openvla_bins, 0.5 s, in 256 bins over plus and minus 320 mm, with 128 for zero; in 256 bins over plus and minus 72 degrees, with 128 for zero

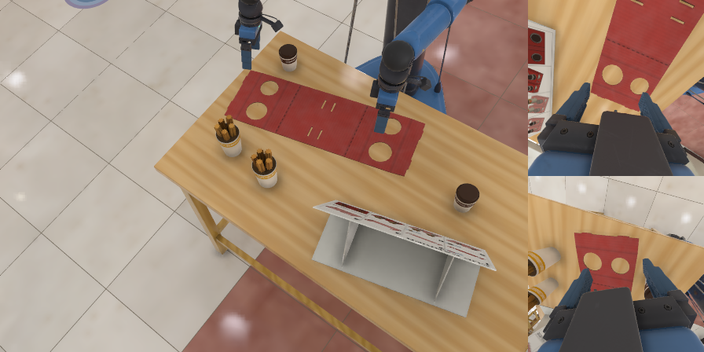R -40 -378 1701, 0 65 76, 23 -74 63, 93. L 330 -169 1509, 1 56 83, 27 -80 53, 90. Camera 1436, -12 -47 -88

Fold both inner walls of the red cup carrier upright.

128 137 141 137 80 48 231 152 131 149 129 82 40 233
